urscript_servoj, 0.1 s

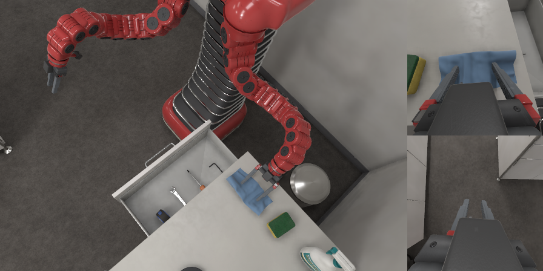R joints -19 17 29 22 44 -37 14, 727 -222 297, 50 -4 -87, -8 -100 0, 29. L joints 65 10 26 24 90 -32 -47, 366 602 196, 67 1 -74, 1 -100 0, 80. Torso joints 638. Camera 739 561 1395, -29 -21 -93, -75 66 9
servoj([-0.3372, 0.3052, 0.5072, 0.3807, 0.7761, -0.6520, 0.2423]) # right
rq_move(163) # right
servoj([1.1284, 0.1795, 0.4520, 0.4112, 1.5694, -0.5664, -0.8201]) # left
rq_move(0) # left
set_torso([0.638])

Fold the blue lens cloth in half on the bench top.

servoj([1.1274, 0.1804, 0.4521, 0.4108, 1.5692, -0.5672, -0.8187]) # left
rq_move(102) # left
